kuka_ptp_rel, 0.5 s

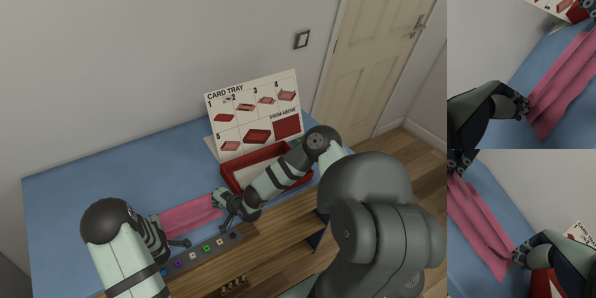R joints 114 12 40 113 33 49 -9, 541 -63 45, 31 5 -95, 94 15 32, 0, tips 13 38 104, 20 42 106, 4 42 105, -11 38 102. L joints 124 6 12 117 6 48 -8, 546 151 43, 32 -3 -95, -94 9 -32, 0, tips 12 -39 104, 20 -43 106, 3 -40 105, -11 -38 102. Torso joints 768. Base. Camera 8 190 911, 63 -33 -71, -46 -89 0

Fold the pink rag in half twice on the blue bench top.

R: PTP_REL {A1 4.69, A2 0.14, A3 2.31, A4 -11.71, A5 0.17, A6 -21.24, A7 -5.31}
L: PTP_REL {A1 5.19, A2 -0.03, A3 0.97, A4 -10.49, A5 1.89, A6 -21.78, A7 0.13}
